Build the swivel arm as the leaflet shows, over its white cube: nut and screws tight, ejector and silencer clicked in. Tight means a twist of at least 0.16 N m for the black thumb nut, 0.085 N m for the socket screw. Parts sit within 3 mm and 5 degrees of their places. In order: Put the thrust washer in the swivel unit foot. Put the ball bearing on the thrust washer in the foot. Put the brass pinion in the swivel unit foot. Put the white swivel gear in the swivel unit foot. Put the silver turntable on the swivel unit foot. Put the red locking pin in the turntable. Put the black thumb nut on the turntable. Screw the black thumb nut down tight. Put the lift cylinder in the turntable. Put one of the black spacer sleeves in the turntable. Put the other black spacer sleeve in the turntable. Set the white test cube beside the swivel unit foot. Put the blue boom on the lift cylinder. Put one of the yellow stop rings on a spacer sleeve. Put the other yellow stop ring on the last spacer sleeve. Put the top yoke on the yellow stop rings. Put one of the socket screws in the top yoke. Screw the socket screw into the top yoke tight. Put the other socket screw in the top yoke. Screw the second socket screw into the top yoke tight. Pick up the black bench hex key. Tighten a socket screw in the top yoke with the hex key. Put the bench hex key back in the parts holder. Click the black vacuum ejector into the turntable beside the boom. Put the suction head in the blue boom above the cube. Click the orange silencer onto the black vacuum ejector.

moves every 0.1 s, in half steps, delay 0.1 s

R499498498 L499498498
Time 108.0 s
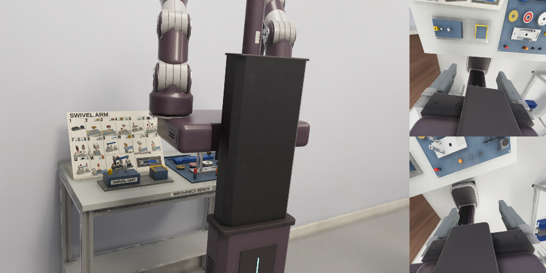C513 R548571620500600500591500542094e555453587 L464565603500600499591500541094e470456556

B504500501
B514501505
B527501509
B538502513
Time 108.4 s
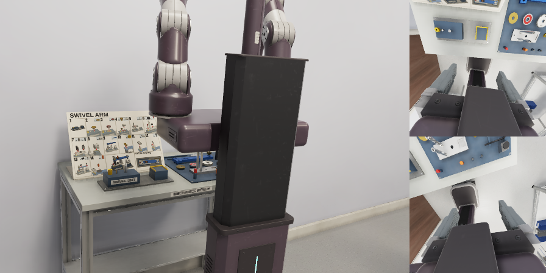C513 R546571623500600500590500543094e553453590 L462564605499600500591501542094e469456558

B547502516
B554503519
B556503519
B554503518
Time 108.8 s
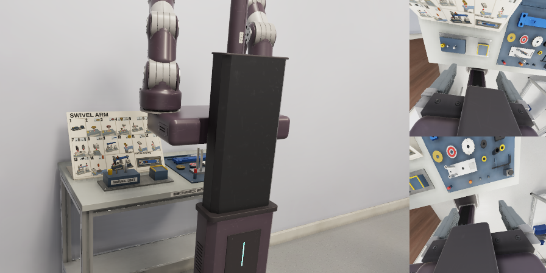C513 R527571647500600500588500548094e537453614 L445565625500600499588500547094e454456578

B548502517
B540502514
B529501510
B516501506
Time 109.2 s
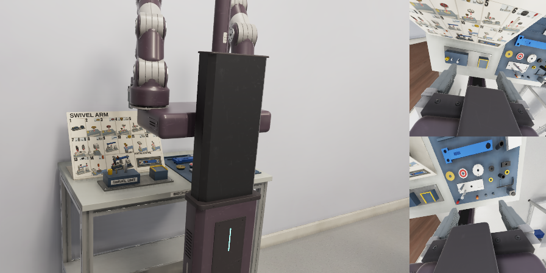C513 R513572663500600499586500552094e525453630 L432565637500600499586500551094e444456590

hold
hold
L502498495
hold
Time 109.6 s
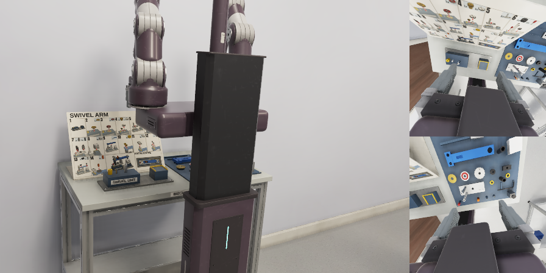C513 R513571663500600500585500552094e524453631 L432564636500600500586500551094e443456591

hold
hold
hold
hold
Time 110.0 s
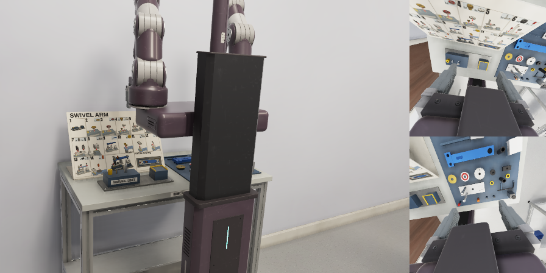C513 R512571664500600500585500552094e524453632 L431565638500600499586500551094e443456591

hold
hold
R500490500 L481500477
R496488499 L460500452
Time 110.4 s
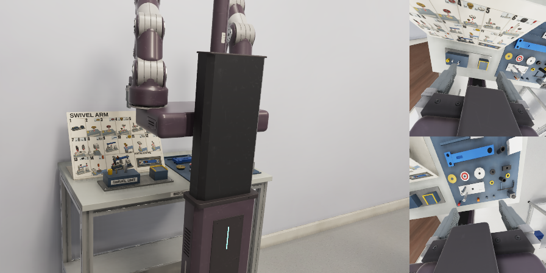C513 R513571664500600500585500552094e524453631 L430565635500600499586500551094e442456590

R476518491 L445498432
R457558487500500500465 L437498422
R447584489 L434498419
R444594490 L434500419
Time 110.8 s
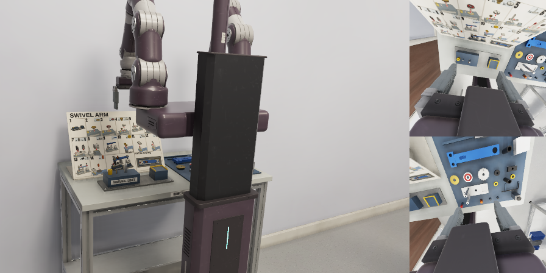C513 R505581662501600499586500552059e516459639 L417565620501600500586499551094e437453581

R441598489 L433500417
R443600488 L433498417
R445598487 L435498417
R444598485 L435498417
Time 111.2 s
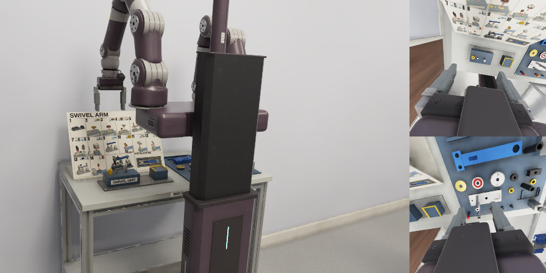C513 R493603660501600499586500552059e501478649 L403565603501600501586499551094e431451573

R443598488 L436498419
R445596489e446596502 L436498419e484500484
R452588491e461590490 L434500419e467502471
R464578493e471580489 L435500417e476502487
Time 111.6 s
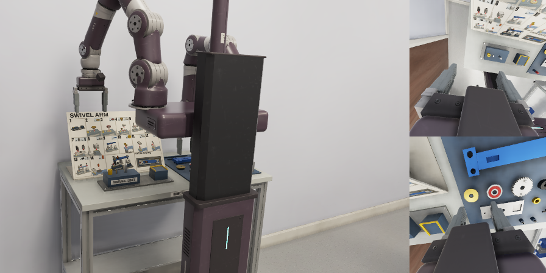C513 R482622658501600499586500552059e491493651 L390565588501600500586499551094e427451567

R480548496e483550495 L436498419
R496520499 L436498419
R500506500 L436496419497500503500
L439498422
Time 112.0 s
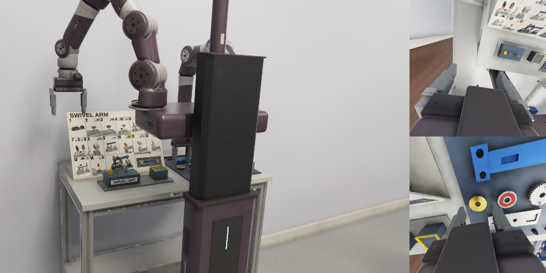C513 R478631657500600499585500552059e486505650 L374565569501600500586499551094e417454558

L449498433
L461498450
L480498473
L497498491
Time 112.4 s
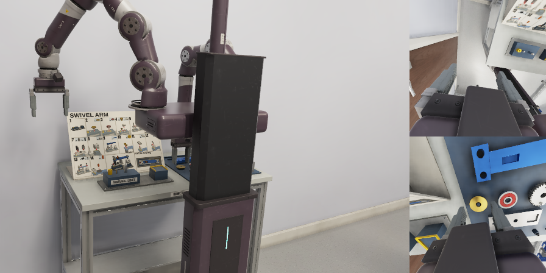C513 R478631657500600500585500552059e487505650 L365565558501600500586500551094e412456554

hold
hold
hold
hold
R504498499 L502496499
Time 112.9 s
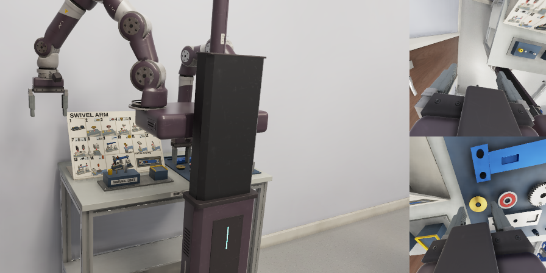C513 R478631657500600500585500552059e486505650 L365565558500600499586500551094e412456554

L504496499
hold
hold
hold
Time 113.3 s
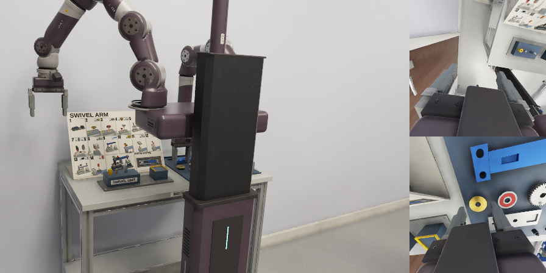C513 R478631657500600500585500552059e487505650 L366565558500600499586500551094e413456554

R502508499500502500500
R503520501
R503526501e503528497 Le500498500
R503524501e504526494 Le498498501
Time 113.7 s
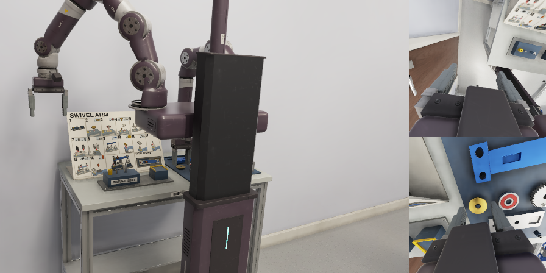C513 R478634657500600499586500551059e486507650 L365565558500600499586500551094e412456554

R504512499e502514499
Re499504503
hold
R502500499500500500481
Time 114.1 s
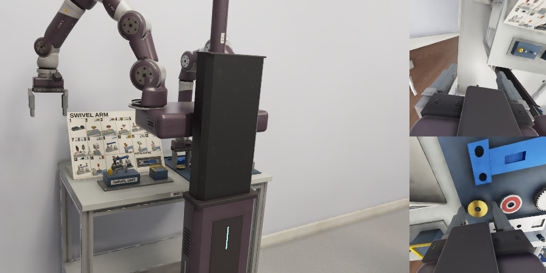C513 R479637657500600499586500551059e487511650 L366565558500600499586500551094e412455554

hold
Re506502494 Le500498500
hold
hold
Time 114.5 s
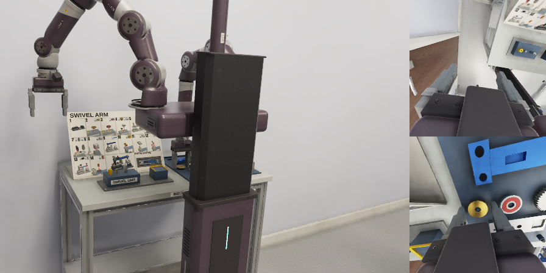C513 R478637657500600499586500551059e487511650 L365565558500600499586500551094e412455554

hold
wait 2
R502498499500500500494
hold
hold
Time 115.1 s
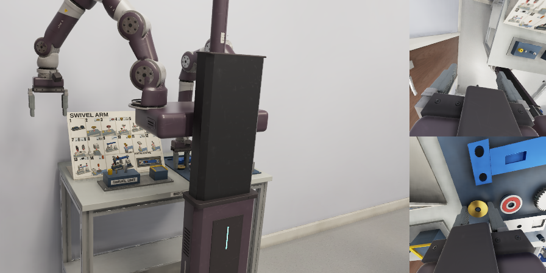C513 R478637657500600499586500551045e487511649 L365565558500600499586500551094e412455554

R502486499
R499470496500498500500
R478462474500486500500
R453458451500474500500
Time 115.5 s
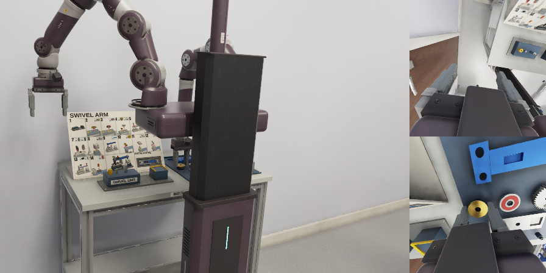C513 R478634657500600499586500552045e487508649 L365565558500600499586500551094e412455554

R435458436500466500500
R428460426500460500500
R424466422497458499500
R424470422498458501500
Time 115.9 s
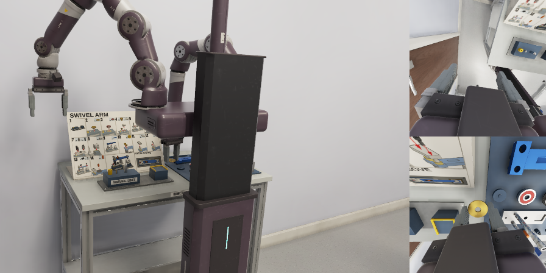C513 R463624642501600501568499573045e476499632 L365565558500600499586500551094e412455554

R422472421498456501500
R424474421498456501500
R424476421498458501500
R421476419498458501500
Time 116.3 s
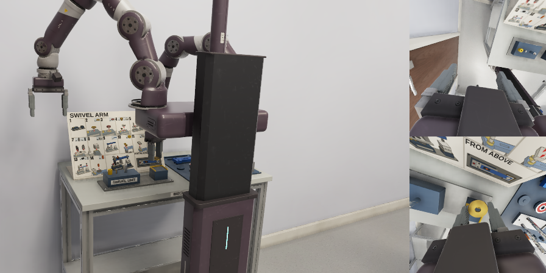C513 R449619627502600501545499590045e471496620 L365565558500600499586500551094e412455554

R422476421498456501500
R422476421498456501500
R429486429498462501500
R444500441498470501500
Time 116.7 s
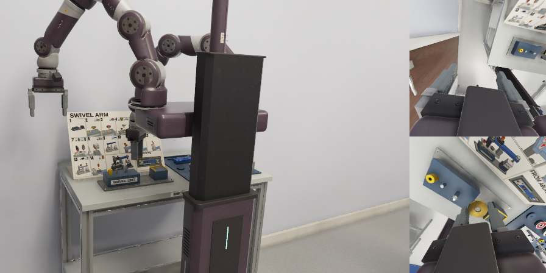C513 R430614608502600501510499599045e464498604 L365565558500600499586500551094e412455554

R469510466499482503500
R490512489499492503500
R502508499
R503502501
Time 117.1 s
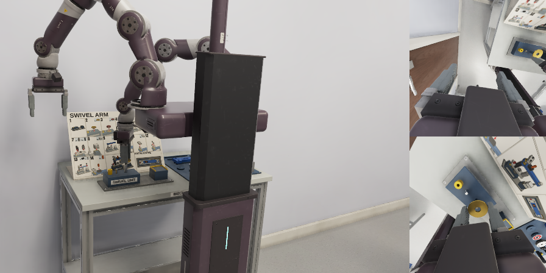C513 R424616602502600500499500600045e462501601 L365565558500600499586500551094e412455554

hold
hold
R505504496
R506508494501500497500
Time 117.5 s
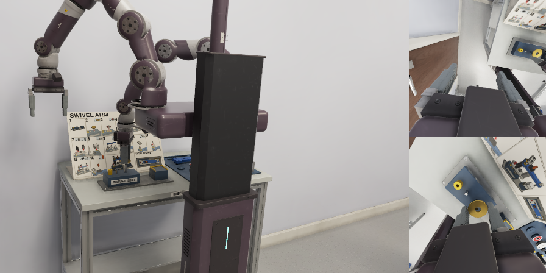C513 R424617602501600500499500600045e462502601 L365565558500600499586500551094e412455554

R507510495
R504512499
R502512499
R502510499
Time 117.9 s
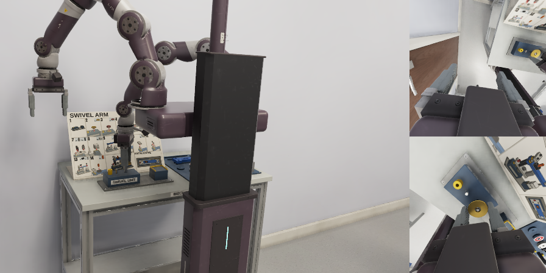C513 R424620601503600501499499600045e462504601 L365565558500600499586500551094e412455554

R504506499
hold
hold
R502498499
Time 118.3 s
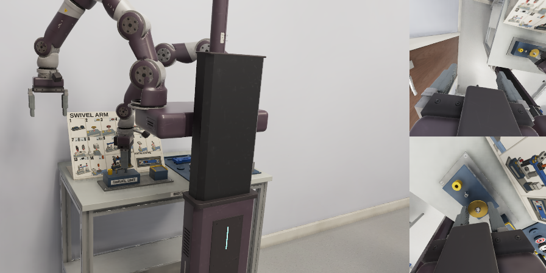C513 R424621601503600501499499600045e461505601 L365565558500600499586500551094e412455554

R502500499
R502508499
R502518499
R502524499
R502524499
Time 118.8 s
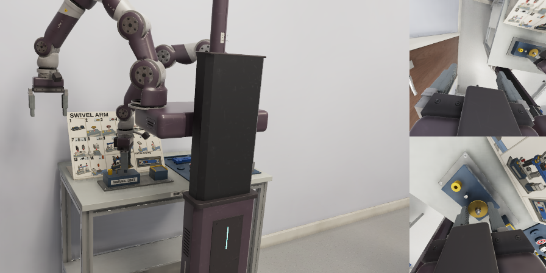C513 R424624601503600501499499600045e461509601 L365565558500600499586500551094e412455554

R502520499
R502514499
R502508499
hold
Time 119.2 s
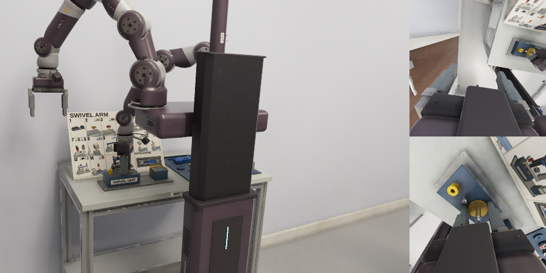C513 R424628601503600501499499600045e460512601 L365565558500600499586500551094e412455554

hold
hold
R502502499500500500514
R502502499500500500508
hold
